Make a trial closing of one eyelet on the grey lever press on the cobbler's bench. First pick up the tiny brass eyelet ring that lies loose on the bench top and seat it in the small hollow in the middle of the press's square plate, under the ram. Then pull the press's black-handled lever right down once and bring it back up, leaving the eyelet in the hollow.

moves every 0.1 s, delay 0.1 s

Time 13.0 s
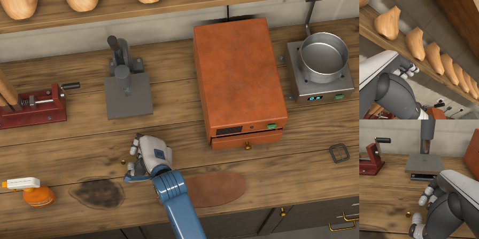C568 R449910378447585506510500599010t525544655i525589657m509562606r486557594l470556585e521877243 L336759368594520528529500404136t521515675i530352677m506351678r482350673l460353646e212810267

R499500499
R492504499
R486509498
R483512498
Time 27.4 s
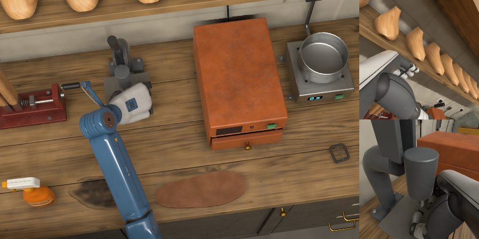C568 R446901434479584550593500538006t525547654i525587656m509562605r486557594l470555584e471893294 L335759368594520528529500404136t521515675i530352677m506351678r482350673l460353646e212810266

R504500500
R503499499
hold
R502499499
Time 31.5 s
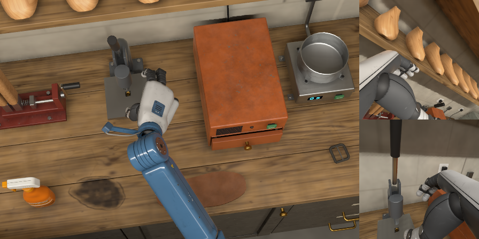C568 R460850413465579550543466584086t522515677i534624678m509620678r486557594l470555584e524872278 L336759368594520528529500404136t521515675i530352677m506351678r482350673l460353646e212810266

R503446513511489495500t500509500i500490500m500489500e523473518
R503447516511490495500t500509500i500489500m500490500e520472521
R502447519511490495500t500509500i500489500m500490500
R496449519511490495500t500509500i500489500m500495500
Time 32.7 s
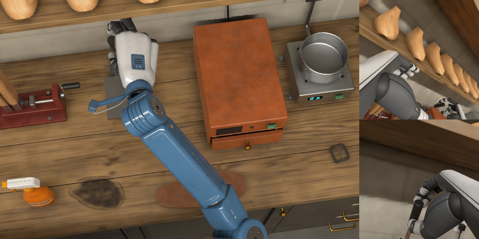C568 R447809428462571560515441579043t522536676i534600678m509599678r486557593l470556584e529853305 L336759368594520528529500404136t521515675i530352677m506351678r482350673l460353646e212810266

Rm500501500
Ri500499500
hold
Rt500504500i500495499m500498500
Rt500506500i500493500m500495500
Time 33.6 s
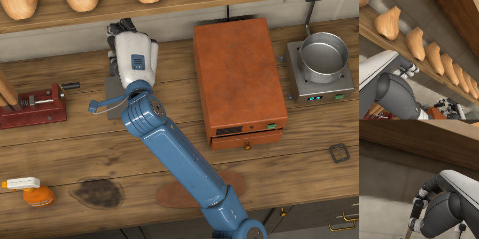C568 R447809428461570560515441579032t522540677i534592678m509594678r486557594l469556585e529853305 L336759368594520528529500404136t521515675i530352677m506351678r482350673l460353646e212810266

R500499499t499505500i500499500m500495500
Rt499505500m500495500
Rt500505500m500495500
Rt500500499m500495500
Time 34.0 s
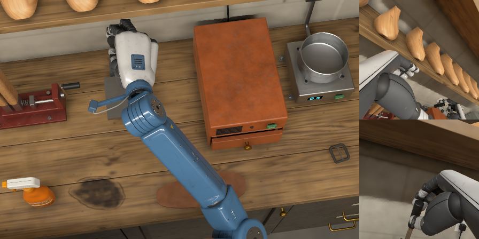C568 R446809428461570560515441579022t521546677i534591679m509588678r486557594l469556585e529853305 L336759368594520528529500404136t521515675i530352677m506351678r482350673l460353646e212810266

Rt500504499i500496499m500499499
Rt501512496i499492498m500496497r500501497l501500497
Rt501517495i498490497m500494496r500500496l501501496
Rr500500496
Rr500500496l501501496
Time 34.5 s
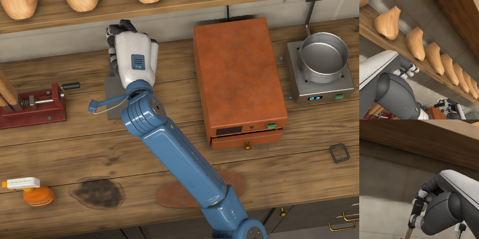C568 R446809428461571560515441579018t521548676i534589678m509586677r486557591l470556581e529853305 L336759368594520528529500404136t521515675i530352677m506351678r482350673l460353646e212810266

Rm500494498r500500496
Rt502516496r500501496l501501497
R501498498t502516495r500501496l500501497
Rt502517495m499493497r500501496l500501497
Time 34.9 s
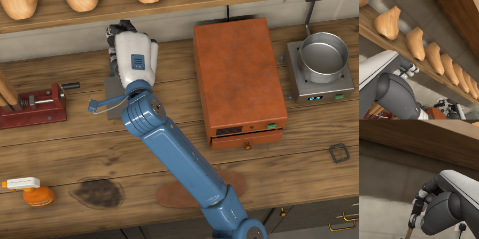C568 R446809428461571559515441580018t521548676i534589678m509586677r486558586l470558577e529853305 L336759368594520528529500404136t521515675i530352677m506351678r482350673l460353646e212810266

Rt502518494i499490497m499492497r499501496l500501497
Rr499501496l500501497
Rt502519494r499501497
R501498497i498489497m500492497r500502498
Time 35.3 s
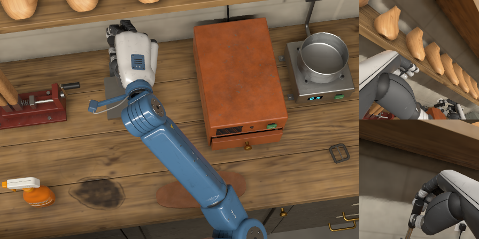C568 R447809428462571559515441580018t522548676i534589678m508586677r486559581l469559573e529853305 L336759368594520528529500404136t521515675i530352677m506351678r482350673l460353646e212810266

R501500492503500500500t501520494l500500499
R502503485505500501500t502521493i498488496m500491496r500502499
R503508477507500501500
R503513471509500501500
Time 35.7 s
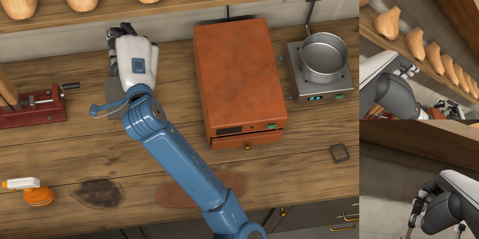C568 R447811424461568562516438577017t522549676i534589678m509586677r486561579l469559572e530857297 L336759368594520528528500404136t521515675i530352677m506351678r482350673l460353646e212810266

R503517468511500502500i498489497e481543452
R504521468511500502500e472548446
R503525470511500502500e473541441
R503529472511500501500e474533437
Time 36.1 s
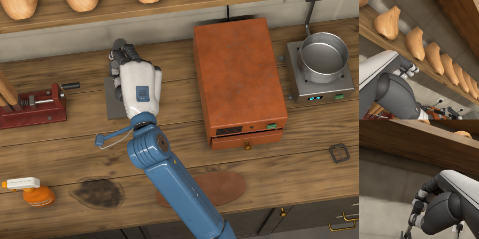C568 R449818413460557572517427567016t521549676i534588678m509586677r486561579l469559572e522874274 L336759368594520528529500404136t521515675i530352677m506351678r482350673l460353646e212810266

R503534473512500502500e470531434
R502538476512499502500e466528436
R502541480512499502500e463523442
R501540486511500502500e464517453
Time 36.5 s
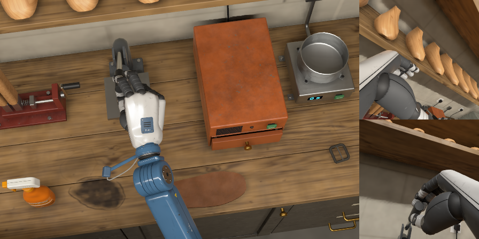C568 R450831402459542581519417552016t521550676i534587678m509588678r486561579l469559572e508886246 L336759368594520528528500404136t521515675i530352677m506351678r482350673l460353646e212810267

R500538490509500502500e469513465
R500533495507499502500
R500528498505499502500i498491497m499487495
R499523501503499501500
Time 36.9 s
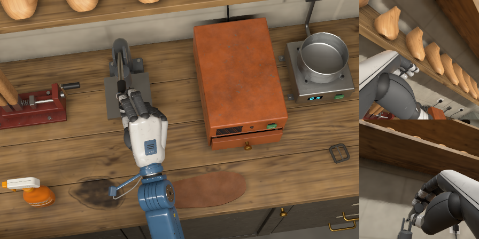C568 R451843398459527587521410538017t521550676i534587678m509589678r486561579l469559572e495891234 L336759368594520528529500404136t521515675i530352677m506351678r482350673l460353646e212810267

R499519502501499501500
R499516503500499500500
R499514503500499500500
R499511503
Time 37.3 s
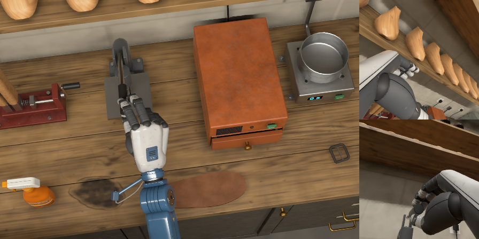C568 R451849398459522588522408533018t521549676i534587677m508589678r486561579l469559572e491892232 L336759368594520528529500404136t521515675i530352677m506351678r482350673l460353646e212810267

hold
hold
R499495504494499500500
R499484504491499499500
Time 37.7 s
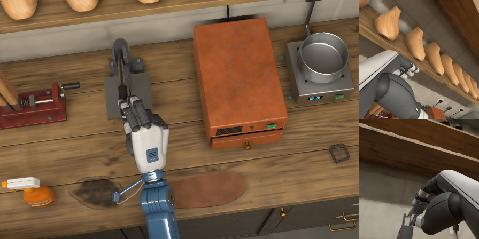C568 R451850398458521588522408532018t521549676i534587677m508589678r486561579l469559572e491892232 L335759368594520528529500404136t521515675i530352677m506351678r482350673l460353646e212810267

R498472506489499498500
R498465508487499498500
R497460513486499498500
R496458517485500498500t502517494i498489497m500485494
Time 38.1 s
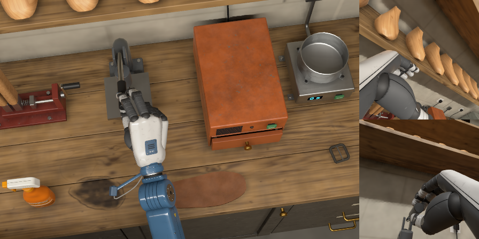C568 R451838400458535584520413546017t522551675i534589678m508589678r486561579l469559572e506887243 L336759368594520528529500404136t521515675i530352677m506351678r482350673l460353646e212810267

R496459521485500498500
R495461524486500498500
R495465525487499497500e536463573
R495469526488499497500e534457568
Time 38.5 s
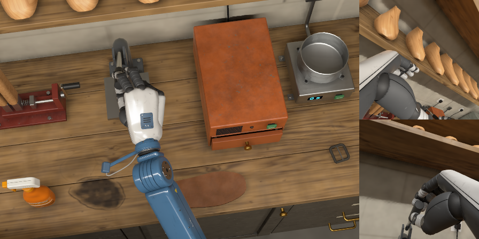C568 R449822409459552575519424562015t522552675i535590678m508588678r486561579l469559572e521876272 L336759368594521528529500404136t521515675i530352677m506351678r482350673l460353646e212810267

R496473526489500498500t500515496i497486496e526458562
R496477525490500498500
R496481523492500498500
R497485520494500499500m501489495
